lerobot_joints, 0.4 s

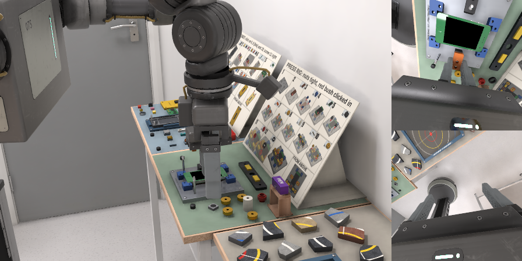R joints -38 141 31 110 -58 29 148, 487 -384 343, 0 0 -100, 0 -100 0, 110. L joints 87 19 -115 102 -65 -8 97, 474 150 71, 0 0 -100, 97 26 0, 19. Torso joints 824. Base. Camera 495 -1078 699, -4 92 -39, 100 2 -5
{"right_j1.pos": -38.1, "right_j2.pos": 140.8, "right_j3.pos": 31.0, "right_j4.pos": 109.5, "right_j5.pos": -58.2, "right_j6.pos": 29.0, "right_j7.pos": 148.2, "right_grip.pos": 100, "left_j1.pos": 86.9, "left_j2.pos": 19.2, "left_j3.pos": -114.8, "left_j4.pos": 101.7, "left_j5.pos": -65.1, "left_j6.pos": -8.1, "left_j7.pos": 96.6, "left_grip.pos": 17, "t1.pos": 823.6, "forward.pos": 0.0, "left.pos": 0.0, "turn_left.pos": 0.0}

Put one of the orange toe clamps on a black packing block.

{"right_j1.pos": -38.1, "right_j2.pos": 140.9, "right_j3.pos": 31.0, "right_j4.pos": 109.6, "right_j5.pos": -58.2, "right_j6.pos": 28.9, "right_j7.pos": 148.2, "right_grip.pos": 100, "left_j1.pos": 86.5, "left_j2.pos": 20.0, "left_j3.pos": -115.1, "left_j4.pos": 101.6, "left_j5.pos": -64.9, "left_j6.pos": -8.4, "left_j7.pos": 95.8, "left_grip.pos": 0, "t1.pos": 823.8, "forward.pos": 0.0, "left.pos": 0.0, "turn_left.pos": 0.0}
